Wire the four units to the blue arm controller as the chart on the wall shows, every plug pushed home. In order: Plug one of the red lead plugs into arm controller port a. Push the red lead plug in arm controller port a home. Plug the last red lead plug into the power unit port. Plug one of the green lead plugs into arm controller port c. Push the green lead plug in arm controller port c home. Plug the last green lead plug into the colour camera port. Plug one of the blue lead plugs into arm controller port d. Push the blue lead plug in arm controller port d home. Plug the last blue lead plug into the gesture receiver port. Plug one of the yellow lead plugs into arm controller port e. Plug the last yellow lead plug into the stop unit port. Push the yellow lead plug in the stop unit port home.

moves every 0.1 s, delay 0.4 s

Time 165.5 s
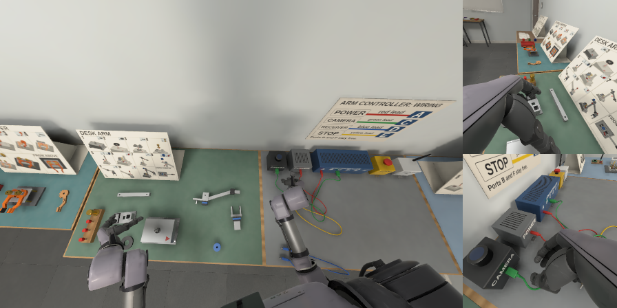C566 R571693301469581549595530511019t515531624i522565625m505565625r489540566l473537559e571650193 L398668254510579560599485502096t515512623i526395624m505394625r484394622l460398603e442645149 E482565

R502504493505480481500
R501504493505480481500
R501505493505480482500
R502505493505480482500
R502504493505480482500
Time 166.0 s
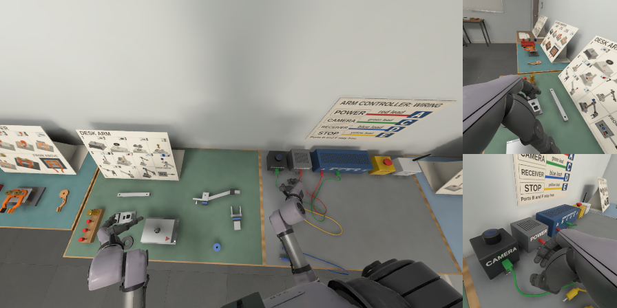C566 R572695297480586547589495545021t515529624i522565626m505565626r489540566l473538560e572646183 L398668254510579560599485502096t515512623i526395624m505394625r484394622l460398603e442645149 E482565

R502504493505480482500
R502504494505481483500
R502504494504483485500
R501503496503487489500
R501503497502491492500
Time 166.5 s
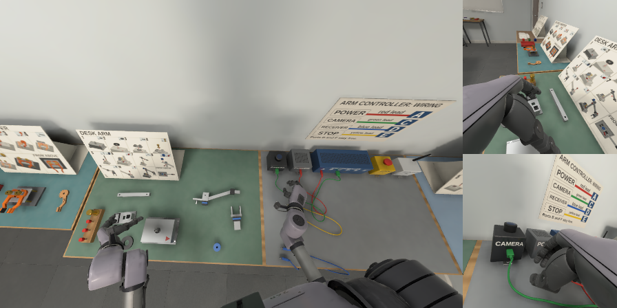C566 R573698293493586550559463572021t515529625i522565626m505565625r489540566l473538560e584641178 L398668254510579560599485502096t515512623i526395624m505394625r484394622l460398603e442644149 E482565

hold
hold
hold
B498500500
B491502500
